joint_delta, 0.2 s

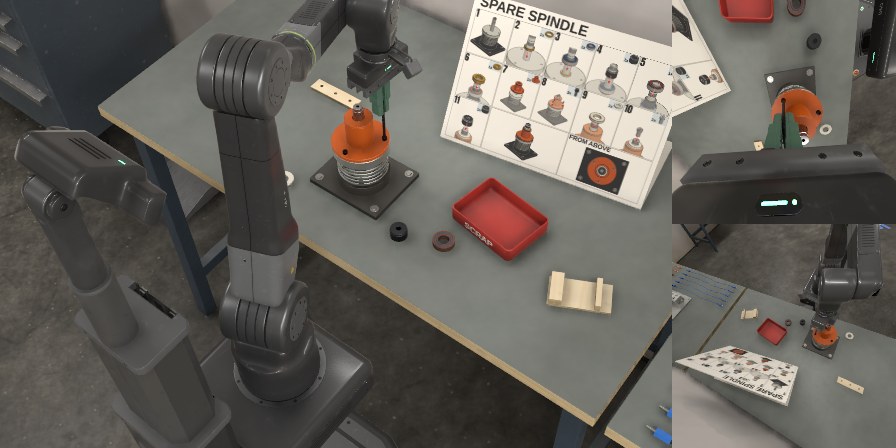R joints -21 19 85 0 76 -65, 487 93 204, 0 0 -100, -100 8 0, 4. Torso joints 421. Base. Camera -405 -671 1349, 43 45 -78, 64 -77 -9

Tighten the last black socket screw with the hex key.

R499498504499499221496 B500500500
